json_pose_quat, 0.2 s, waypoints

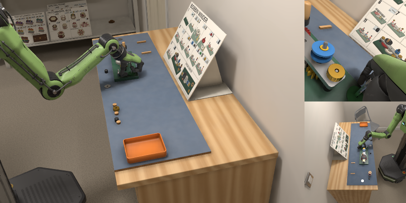R 582 -107 22, 0 10 -99, 100 0 0, 26, tips 16 18 106, 16 75 107, 6 44 74, -10 40 66. Base. Camera -5 -1356 780, 40 73 -55, 85 -51 -6
{"arm": {"position": [0.582, -0.107, 0.022], "rotation": [0.037, -0.707, -0.705, -0.035], "gripper": 0.026, "thumb": [0.016, 0.018, 0.106], "index": [0.016, 0.075, 0.107], "middle": [0.006, 0.044, 0.074], "ring": [-0.010, 0.040, 0.066]}, "base": [0.000, 0.000, 0.000]}

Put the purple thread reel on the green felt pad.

{"arm": {"position": [0.583, -0.107, 0.038], "rotation": [0.030, -0.695, -0.718, -0.028], "ring": [-0.010, 0.041, 0.066]}}
